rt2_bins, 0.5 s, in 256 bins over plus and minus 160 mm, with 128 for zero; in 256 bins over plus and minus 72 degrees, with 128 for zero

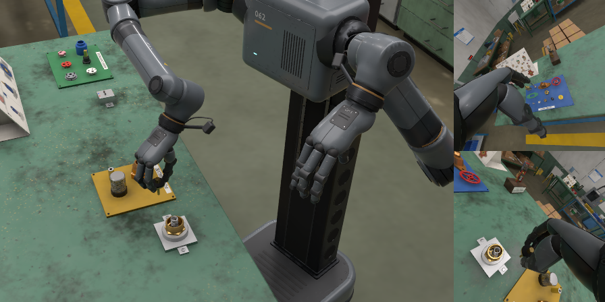R 498 -27 145, 0 0 -100, 100 1 0, 26, tips 17 26 123, 25 68 125, 6 67 124, -14 42 57. L 452 404 430, 0 0 -100, -100 0 0, 96, tips 17 13 122, 29 -106 123, 6 -107 125, -18 -107 121. Base. Camera 1122 857 1106, -54 -56 -63, -73 68 2

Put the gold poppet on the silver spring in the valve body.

0 127 167 122 128 128 128 227 128 128 128 128 128 128 128 128 128 128 128 128 128 128 128 128 128 128 0 128 128 128 128 128 128 128 128 128 128 128 128 128 128 128
